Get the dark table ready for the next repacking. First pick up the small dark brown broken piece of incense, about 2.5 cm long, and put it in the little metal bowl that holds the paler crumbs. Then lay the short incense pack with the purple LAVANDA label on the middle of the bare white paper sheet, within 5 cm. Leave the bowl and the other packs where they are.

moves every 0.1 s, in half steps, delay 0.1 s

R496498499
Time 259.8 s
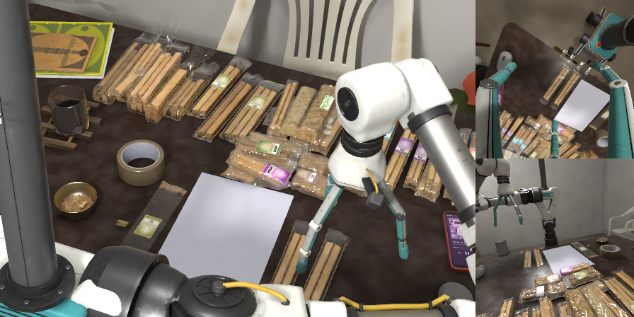C544 R545733446500600501405500533175t500404700i583548700m417548700e588699380

R487500504t500506500i495497500m505497500
R474504510t500512500i490494500m510494500e501496508
R454510521t500512500i490494500m510494500e497488530
R435514530t500511500i491495500m509495500e495480548
R412520543500498500500t500511500i490495500m510495500e491474569
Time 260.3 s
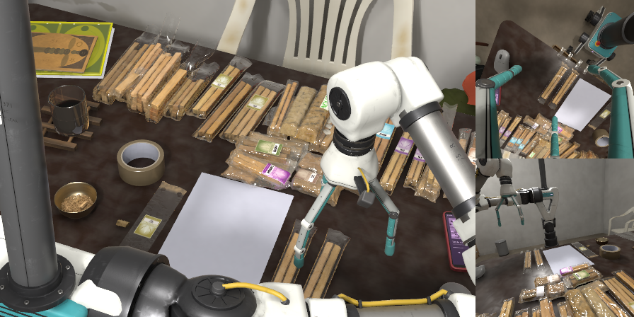C544 R541734448500600501405500533155t500416700i573542700m427542700e588699382

R395526555t500511500i490495500m510495500e487464585
R381532561t500511500i491495500m509495500e479456600
R375536562t500511500i491494500m509494500e472456607
R375538562502498500500t500511500i491494500m509494500e463470612
R377538562t500511500i490494500m510494500
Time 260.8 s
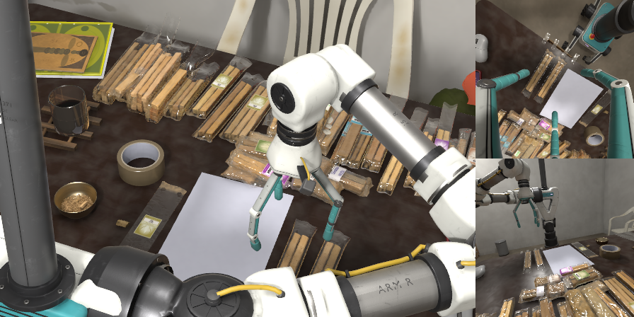C544 R518741460501600501405500532117t500436700i556532700m444532700e583690406

R377538562t500511500i490495500m510495500
R377538564502498500500t500511500i490494500m510494500
R377538562t500511500i490494500m510494500
R377536562t500512500i490494500m510494500
R376534560500498502500t500512500i490494500m510494500
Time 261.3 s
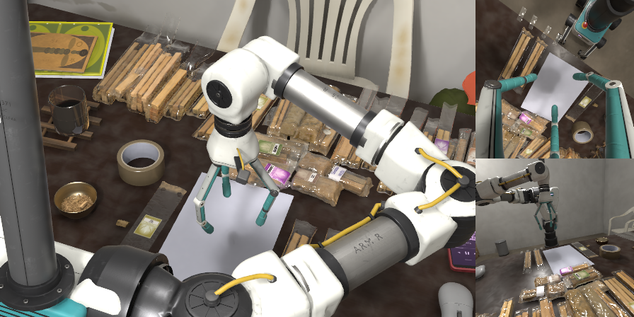C544 R497748472501600501405501531085t500452700i543524700m457524700e573691426

R373532564t500512500i489494500m511494500
R371534563t500512500i489494500m511494500
R371536563502498500500t500506500i489494500m511494500
R374540560t500506500i495497500m505497500
R378546558t500503499i498499499m502499499
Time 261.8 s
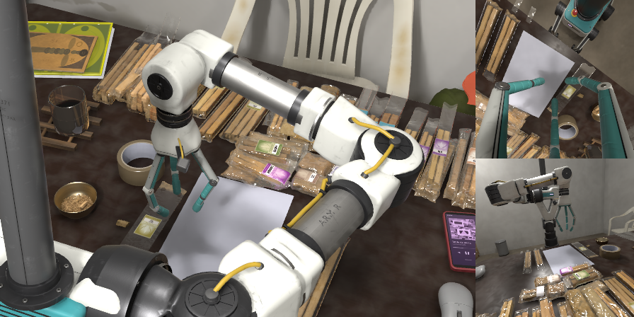C544 R472756484501600500404500530049t500469700i526515700m474515700e554695447

R382556557502498500500t500511498i490494497m510494497
R386564557t500501500i499499500m501499500
R399572551m500500501
R416580544502498500500
R439580531
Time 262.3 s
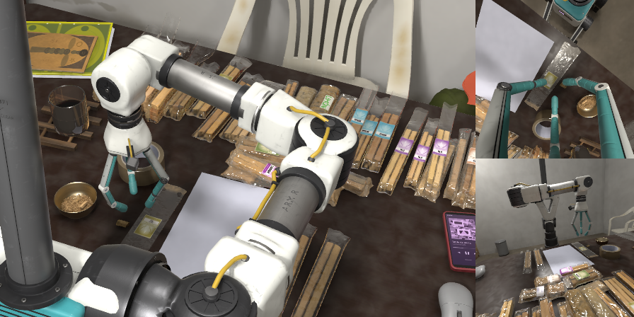C544 R451768496501600500404501529041t500473700i524513699m477513700e533700460

R459576520
R476564511
R487552504
R494536501
hold
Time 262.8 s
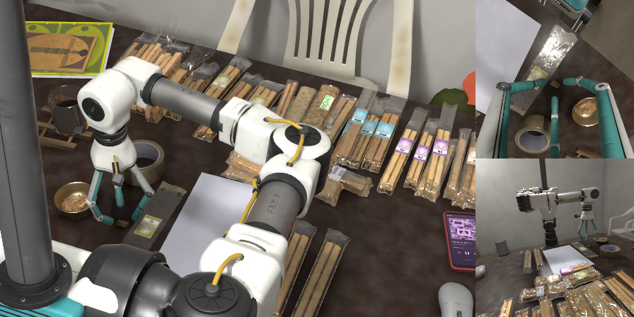C544 R444781500501600501404501528043t500472700i524514700m476514700e525708463

hold
hold
hold
hold
hold
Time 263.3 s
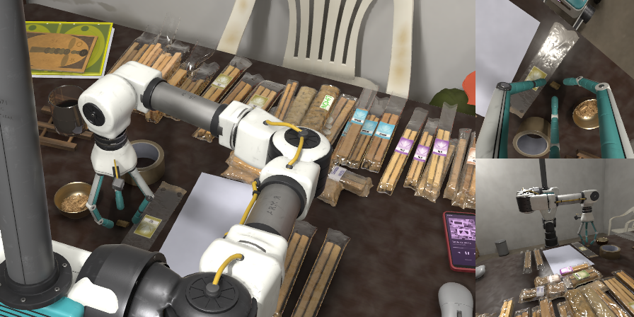C544 R444783500500600501404500528043t500472700i524514700m476514700e524709463

R496498497
R496496497
hold
hold
hold
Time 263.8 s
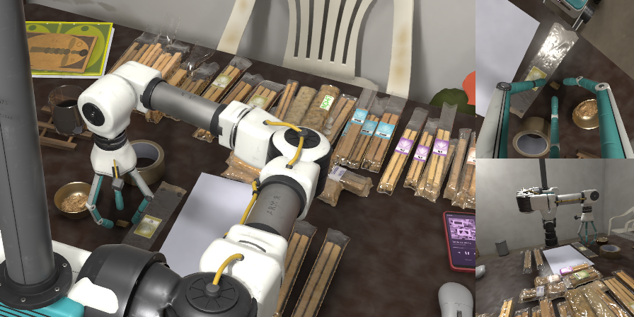C544 R444783500500600501404500528043t500472700i524514700m476514700e524709463

hold
R496502499
R496504497
R496508497
R496510497
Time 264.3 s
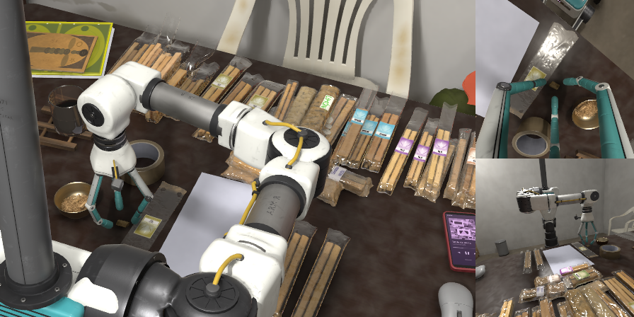C544 R444783500500600501404500528043t500472700i524514700m476514700e524709463

R496512499
R496512499
R496512499
R498512500
R498510500
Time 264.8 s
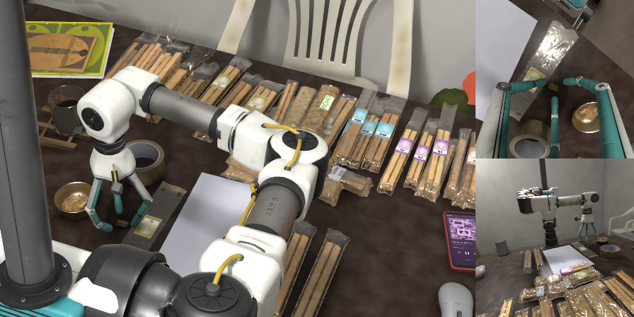C544 R443786499500600501404500528043t500472700i524514700m476514700e524710463

R498510502
R498508500
R496508499
R496506499
R498506500
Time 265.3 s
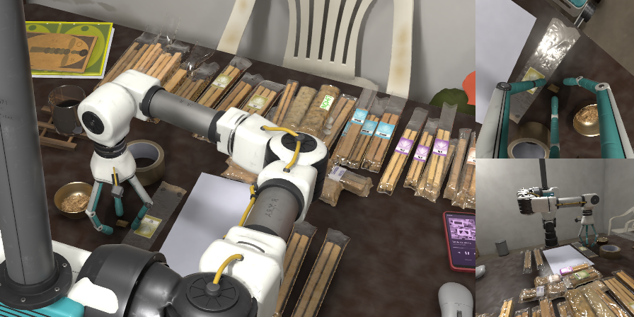C544 R443788500501600501404500528043t500472700i524514700m476514700e523711463

R498506498
R498508498
R498498500
R498498500m499501500
hold
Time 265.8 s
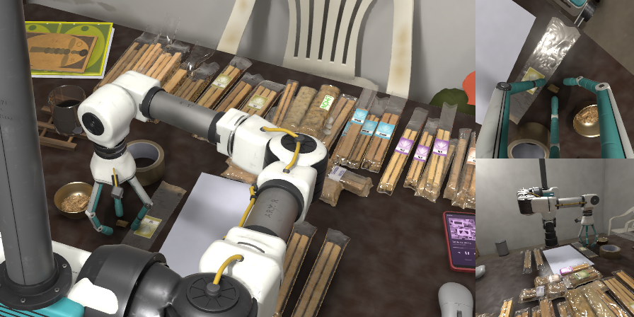C544 R443788500500600501404500528043t500472700i524514699m476514699e523712462

hold
hold
hold
hold
hold
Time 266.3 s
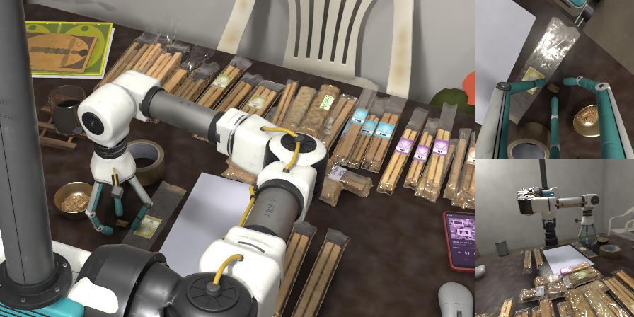C544 R443788500500600501404500528043t500472700i524514700m475514699e523712462

hold
hold
hold
hold
hold
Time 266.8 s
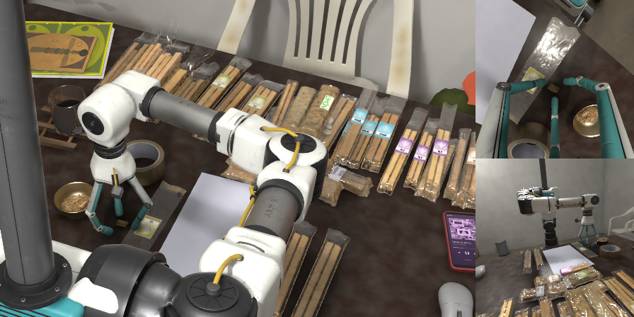C544 R443788500500600501404500528044t500472700i525514700m475514699e523712462

hold
hold
hold
hold
hold
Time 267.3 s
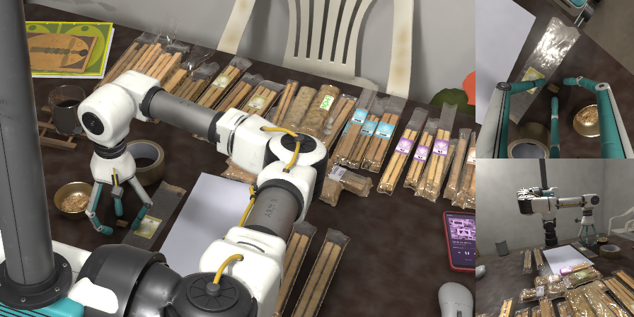C544 R443788500500600501404500528044t500472700i525514700m475514699e523712462

hold
hold
hold
hold
hold
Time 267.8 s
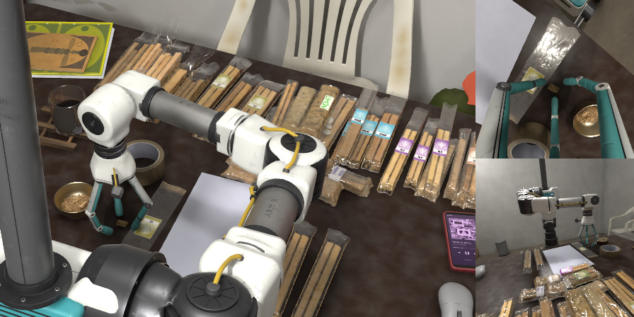C544 R443788500500600501404500528044t500472700i525514700m475514699e523712462

hold
R498498498t500505500i496498500m504498500
Rt500510500i491495500m509495500
Rt500512500i489494500m510494500
Rt500512500i489494500m510494500
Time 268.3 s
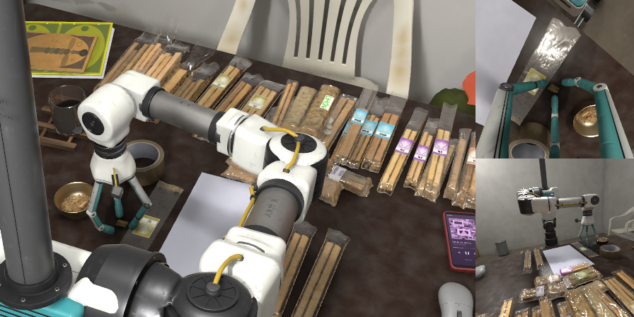C544 R443788500500600501404500528030t500479700i519511700m481511700e523712462

Rt500503499i496498499m503498499
Rt500508498i490495497m510494497
Rt500512496i484491494m516491494
Rt500514496i483491494m517490494
Rt500509497
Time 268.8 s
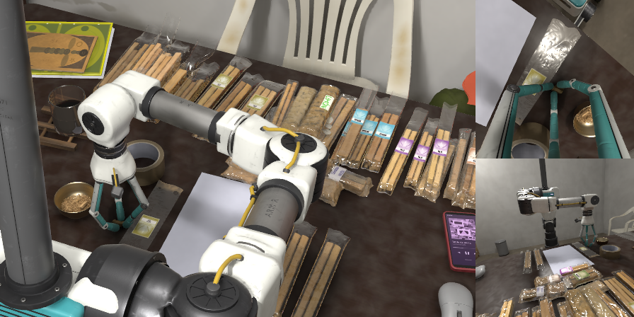C544 R443788500500600501404500528011t500491698i512505699m487505699e523712462

Rm516493494
hold
hold
hold
hold
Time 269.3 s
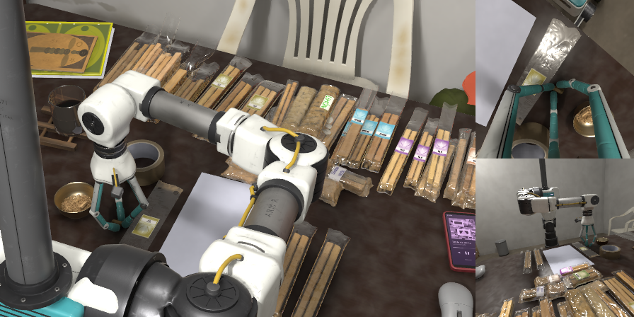C544 R443788500500600501404500528010t500492698i512504699m487505699e523712462

hold
hold
hold
hold
hold
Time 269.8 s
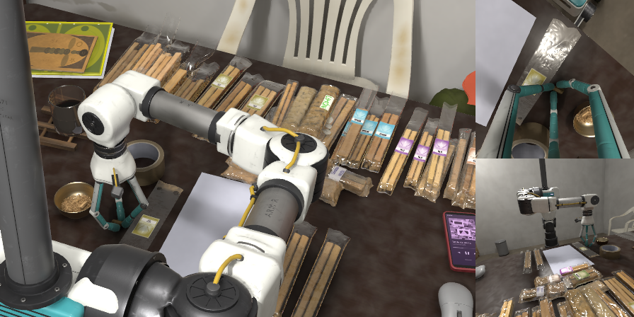C544 R443788500500600501404500528010t500492698i512504699m487505699e523712462

hold
hold
hold
hold
hold
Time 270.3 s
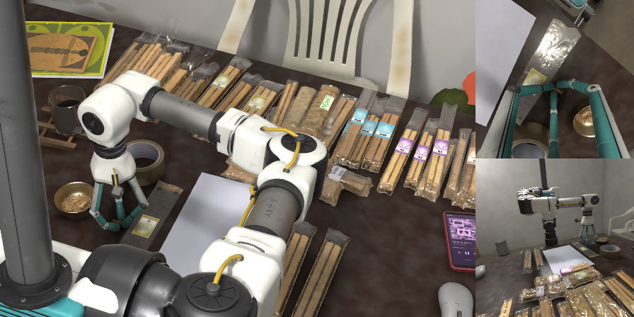C544 R443788500500600501404500528010t500492698i512504699m487505699e523712462

hold
hold
hold
hold
hold
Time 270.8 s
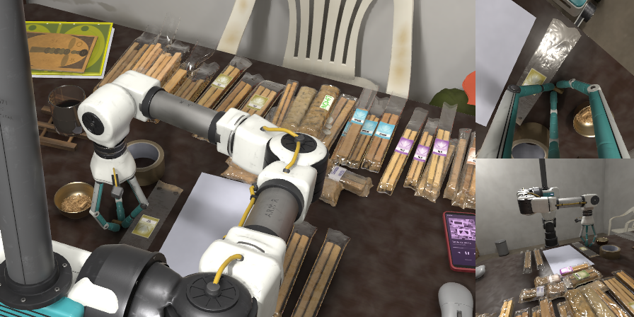C544 R443788500500600501404500528010t500492698i512504699m487505699e523712462

hold
hold
hold
R498490498i485493494m517494494
R498478498
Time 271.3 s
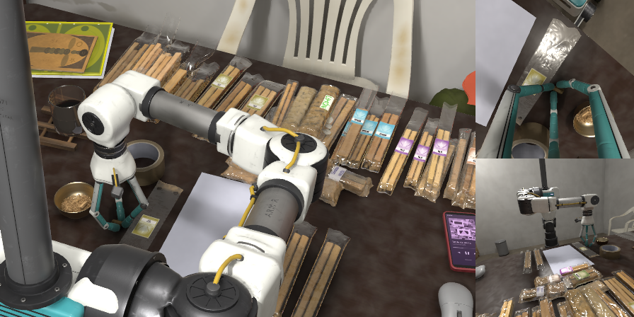C544 R443788500500600501404500528010t500492698i512504699m487505699e523712462

R498458498500494500500
R496442501500486500500i483496494
R483428507500474500500t500503499i482497494
R465422515500464500500
R440436525500458500500i482498494
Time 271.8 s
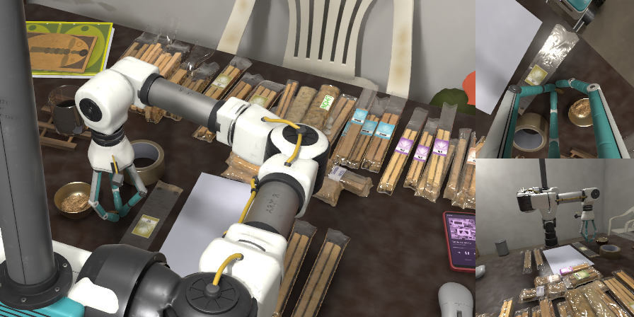C544 R442779500500600501402500520007t500495697i512502698m488504699e523708463

R422454535500456500500m517495494
R413478541500458500500
R412492545502460500500i482498494
R419504540502464500500i482499494
R432512532502468500500
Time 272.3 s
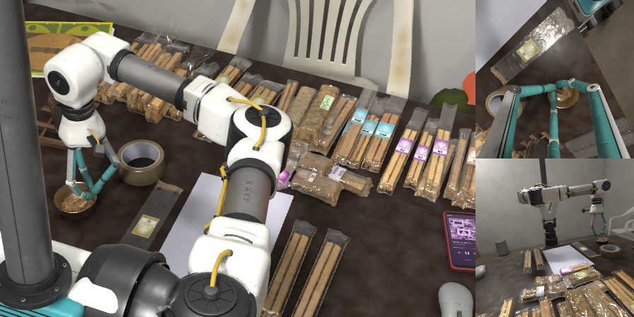C544 R428772508500600501400500492007t500495697i512503699m488504699e509702468

R450516523502476500500
R470520514502482500500i482499494m517496494
Rt500502499
R492508501502494500500
Rm518496494
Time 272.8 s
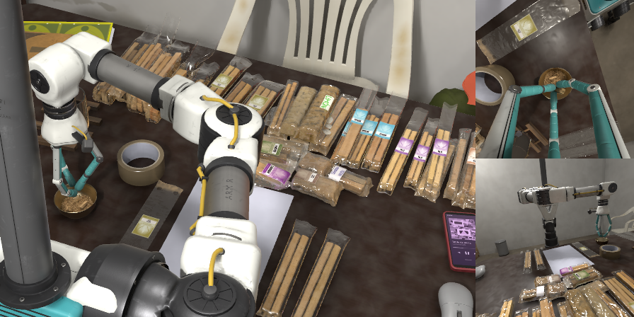C544 R420776512499600501403500477007t500496696i511503699m487504699e498703469

hold
Rt500501500i481499494
hold
R500498498i481500494
hold
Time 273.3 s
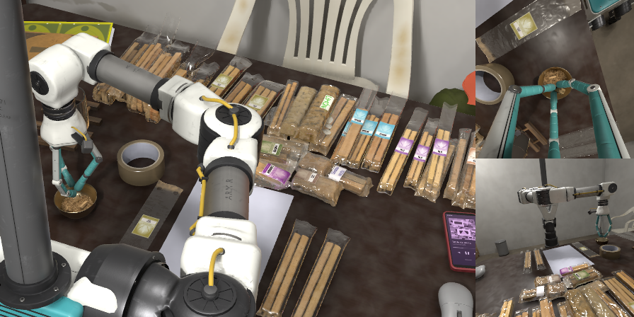C544 R420776512499600502403500477007t500495697i511503699m487505699e498703469

hold
R500498498
hold
R500498498m519496493
R500498498t500501500
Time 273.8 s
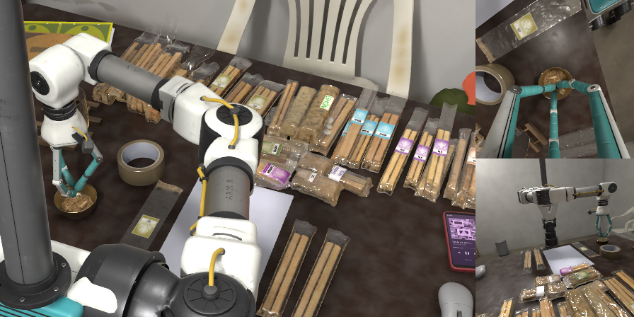C544 R420776512499600502403500477007t500496697i511504699m487504699e498703469

Rt501500500m519497493
hold
hold
R500512500
R500524500t500504498i485494494m516493494
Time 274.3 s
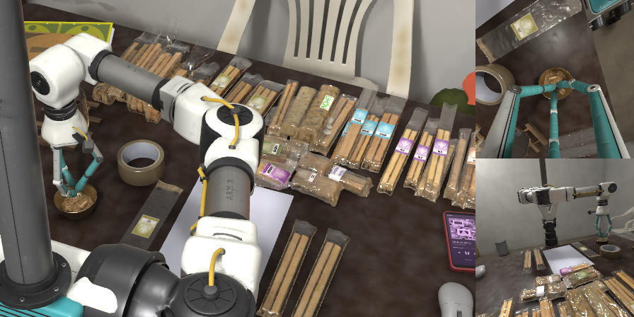C544 R420776512499600502403500477007t500495697i511504699m487505699e498703469

R500536500
R500540500
R500534500m517495494
R500526500
R500514500i484496495
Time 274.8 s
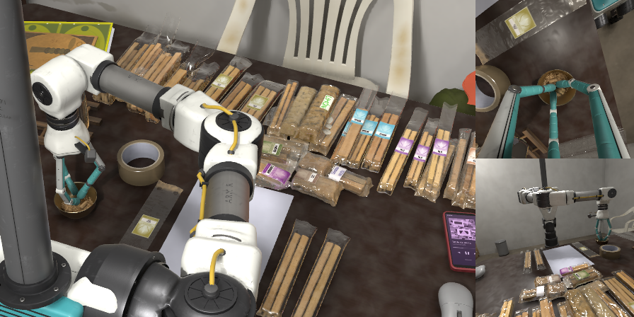C544 R420783512499600502403500477007t500496696i511503698m487504699e498706469

hold
Ri484497495
hold
hold
hold
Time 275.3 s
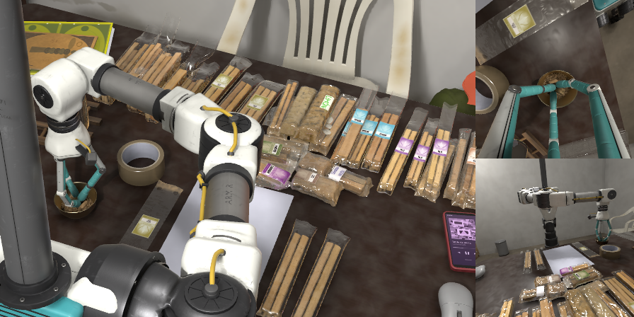C544 R421784512499600502403500477007t500496696i511503698m487504699e498707468

hold
hold
Rt500503499i484498495
hold
Ri483498495
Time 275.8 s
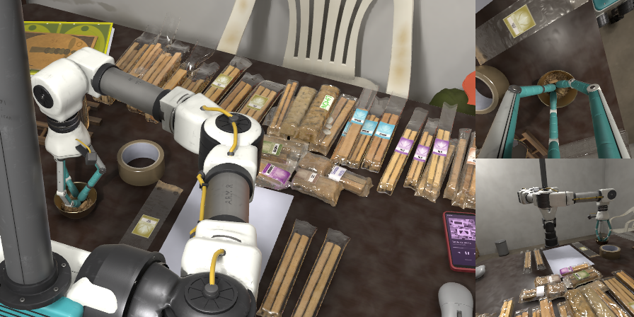C544 R421784512499600502403500477007t500496696i511503698m487504699e498707468

Rm518495494
hold
hold
hold
Rm518496494
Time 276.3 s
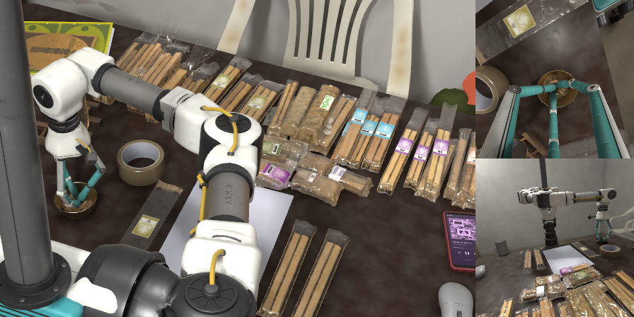C544 R421784512499600502403500477007t500496696i511503698m487504699e498707468

hold
hold
hold
Ri483498495
hold
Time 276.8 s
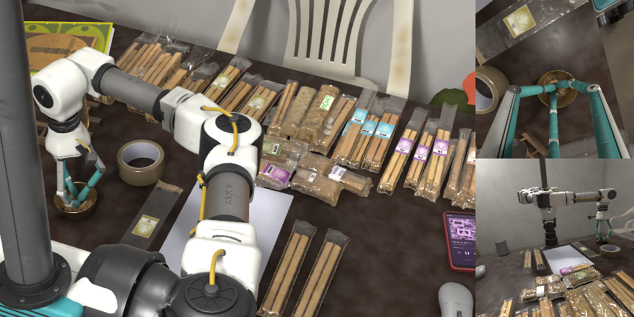C544 R421784512499600502403500477007t500496696i511503698m487504699e498707468

hold
hold
Rt500502499i487498496m514497495
R498498500t500501500i496500499m505499499
R498496500t500499500i501500500m499500500
